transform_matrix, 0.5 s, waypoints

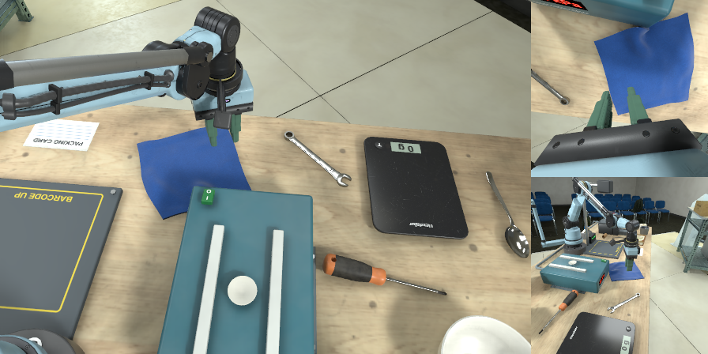R 445 154 976, -1 1 -100, -91 41 1, 30. Camera 199 -207 1481, 40 40 -83, 75 -66 5
matrix: -0.412 -0.911 -0.008 0.445 -0.911 0.412 0.006 0.154 -0.002 0.010 -1.000 0.976; gripper: 0.030

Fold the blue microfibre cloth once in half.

matrix: -0.408 -0.913 0.000 0.452 -0.913 0.408 0.002 0.147 -0.002 0.001 -1.000 0.970
